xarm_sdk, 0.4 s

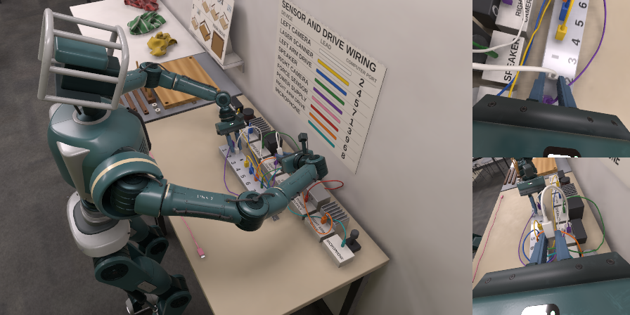R 595 -103 187, -2 86 -50, 100 2 -1, 16. L 533 136 56, 0 -53 -85, -100 1 0, 24. Base. Camera -12 -936 1167, 33 64 -70, 89 -46 0
right.set_servo_cartesian([594.6, -103.1, 186.6, -178.5, -59.7, 89.7])
right.set_gripper_position(125)
left.set_servo_cartesian([533.0, 135.6, 55.7, -179.7, -31.8, -90.6])
left.set_gripper_position(183)
base.move(0.0, 0.0, 0.0)

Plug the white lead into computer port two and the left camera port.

right.set_servo_cartesian([593.2, -100.5, 186.4, -178.5, -59.7, 89.7])
right.set_gripper_position(3)
left.set_servo_cartesian([532.8, 136.5, 59.3, -179.6, -31.6, -90.7])
left.set_gripper_position(239)
